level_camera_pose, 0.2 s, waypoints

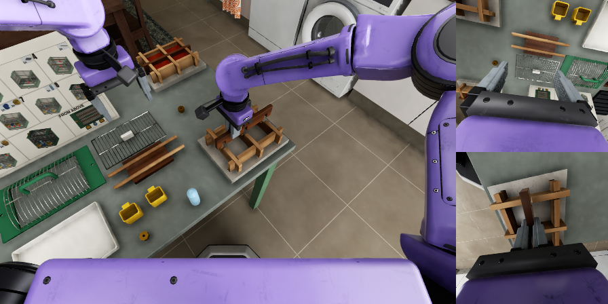R 15 520 369, 0 100 0, -61 0 79, 11. L -240 383 352, -1 100 0, -79 -1 -62, 94. Base. Head 0 60. Camera 633, 0 87 50, 100 0 0
R504630342500600500439500579011 L440596338499600500421499438094 B500500500 E500500

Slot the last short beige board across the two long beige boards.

R504631342500600500439500579000
